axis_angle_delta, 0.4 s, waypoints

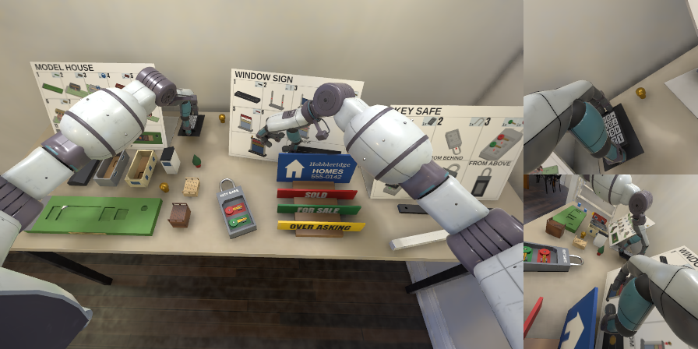R 694 101 100, 1 9 -100, 8 99 9, 18, tips 24 31 133, 25 85 135, 9 54 93. L 785 458 68, 0 0 -100, -97 -23 0, 88, tips 22 -2 154, 30 -108 155, 6 -113 155. Base. Head 14 54. Camera 165 18 691, 57 14 -81, 25 -97 0

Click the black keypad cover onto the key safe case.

right position: 0.0 0.0 0.0; gripper: 1.9; thumb: 0.0 0.0 0.0; index: 0.0 0.1 0.0; middle: 0.0 0.0 0.0
left position: -2.8 -2.7 6.5; rotation: -0.01 0.00 -1.00 26.9; gripper: 7.3; thumb: 0.1 -1.7 0.0; index: 0.0 1.3 0.0; middle: 0.0 0.5 -0.1
base: 0.0 0.0 0.0
head: 0.0 -0.1
